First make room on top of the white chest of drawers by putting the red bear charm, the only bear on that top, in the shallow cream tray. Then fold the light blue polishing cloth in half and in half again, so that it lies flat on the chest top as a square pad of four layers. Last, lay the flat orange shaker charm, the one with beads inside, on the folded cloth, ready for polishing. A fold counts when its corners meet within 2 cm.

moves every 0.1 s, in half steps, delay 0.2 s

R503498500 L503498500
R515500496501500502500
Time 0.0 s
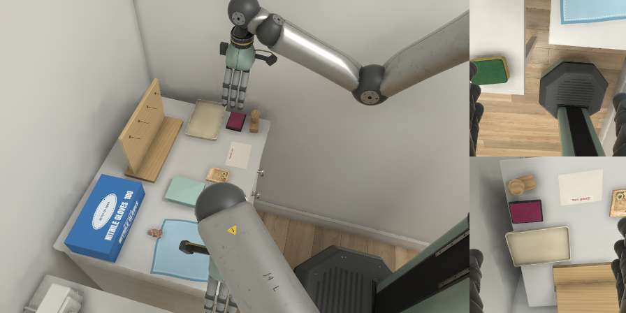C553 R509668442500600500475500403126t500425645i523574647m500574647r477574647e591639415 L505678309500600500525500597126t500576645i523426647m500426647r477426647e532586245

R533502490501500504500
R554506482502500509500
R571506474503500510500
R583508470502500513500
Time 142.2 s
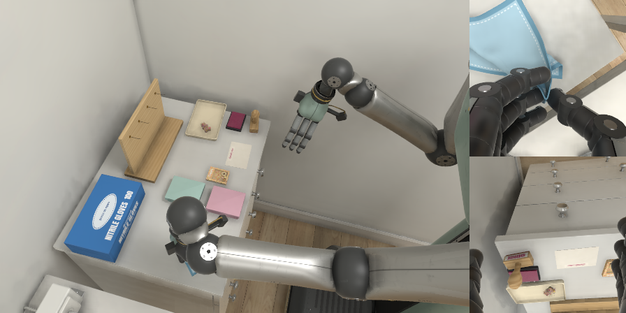C553 R554693425475597506475500403126t500425645i523574647m500574647r477574647e647673394 L482706327497600502550503413000t500508644i523493646m500490646r477493646e564659305

L518528471499500498500
L514528472500500497500
L512524473500500497500
L513520478499500498500
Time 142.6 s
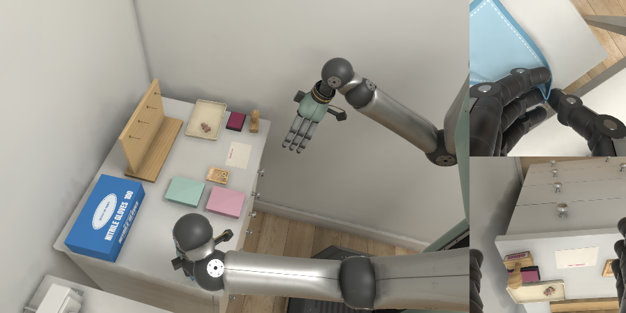C553 R554693425475597506475500403126t500425645i523574647m500574647r477574647e647673394 L486713321499600501550501413000t500508644i523493646m500490646r477493646e568662302

L509512488
hold
hold
L502500499
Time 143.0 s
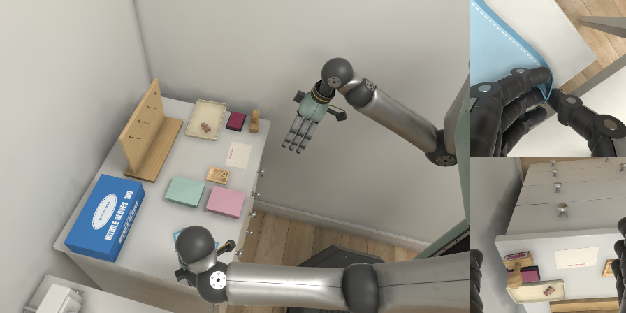C553 R554693425475597506475500403126t500425645i523574647m500574647r477574647e647673394 L488716317500600500550500413000t500508644i523493646m500490646r477493646e570663299

L502502499t500500499i500499500r500499500
L504502495t500505501i500495501m500499500r500495501
L506500491t500504501i500497501m500501500r500496501
L507498490t500507501i500494501m500496500r500494501
L507496492t500503500i500498500m500499500r500498500
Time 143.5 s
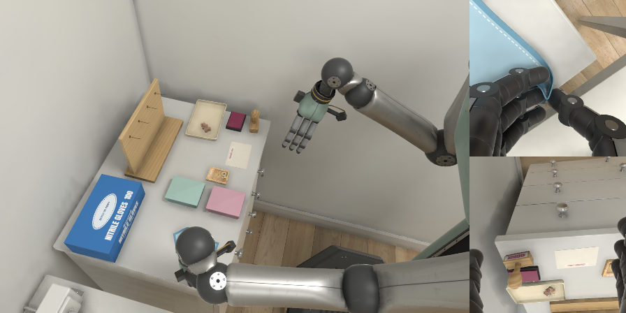C553 R554693425475597506475500403126t500425645i523574647m500574647r477574647e647673394 L488717316500600500550500413002t500510644i523491646m500490646r477491646e570663298

L507498492t500505500i500495500m500495500r500495500
L507498492t500501500i500499500m500499500r500499500
L508498491t500504500i500496500m500496500r500496500
L507498492t500507500i500493500m500494500r500494500
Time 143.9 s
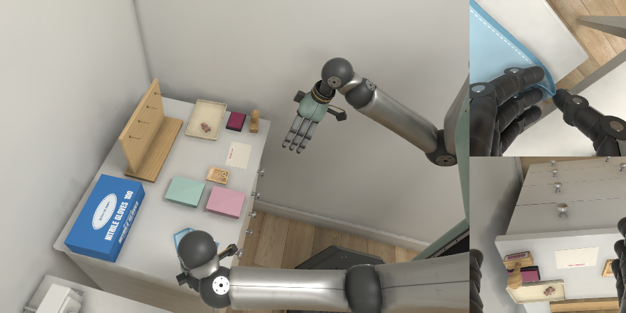C553 R554693425475597506475500403126t500425645i523574647m500574647r477574647e647673394 L489717314500600500550500413010t500515645i523487647m500487646r477487647e571664299

L505498496t500510500i500490500m500490500r500490500
Lt500511500i500490500m500489500r500489500
Li500493500m500492500
hold
